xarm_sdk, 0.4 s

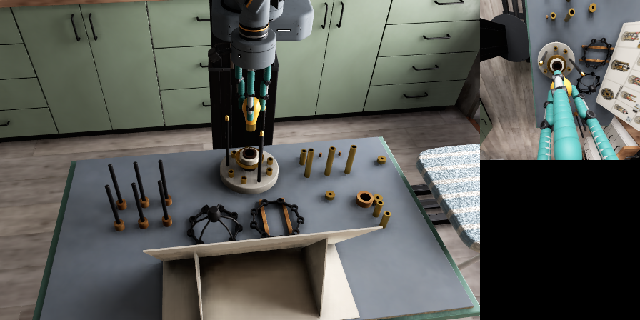R 438 -2 244, 0 0 -100, 61 79 0, 44. Base. Camera 1279 -61 863, -72 3 -69, 3 100 1
arm.set_servo_cartesian([438.1, -2.0, 243.9, -179.9, -0.2, 142.1])
arm.set_gripper_position(291)
base.move(0.0, 0.0, 0.0)

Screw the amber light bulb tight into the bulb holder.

arm.set_servo_cartesian([437.9, -2.3, 176.3, -180.0, -0.1, 142.6])
arm.set_gripper_position(253)
